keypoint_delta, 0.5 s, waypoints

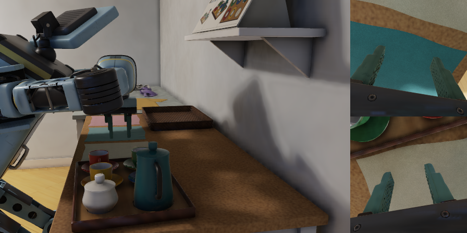R -182 282 1097, 0 100 -1, -98 0 -19, 46. L -242 288 1370, 0 100 1, -98 0 -20, 67. Base. Camera 378, 0 20 98, 100 0 0

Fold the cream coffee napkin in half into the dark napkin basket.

R490558511509500502490500499 L514541431507500500492500497 B500500500
